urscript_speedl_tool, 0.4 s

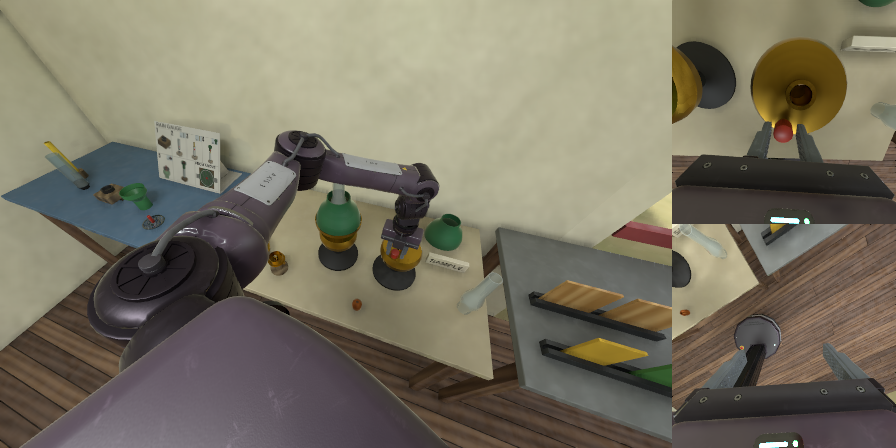R 446 279 -91, 0 100 0, 72 0 -69, 110. L 195 610 424, 0 100 0, 92 0 -39, 35. Base. Head 44 48. Camera 796, 0 74 67, 100 0 0

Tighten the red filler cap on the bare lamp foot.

speedl(in_tool([0.000, 0.000, 0.000, 0.00, 0.00, 0.00]), a=5) # right
rq_move(0) # right
speedl(in_tool([0.000, -0.001, 0.001, -0.01, 0.00, -2.11]), a=5) # left
rq_move(175) # left
set_base([0.000, 0.000, 0.000])
set_head([0.00, 0.00])
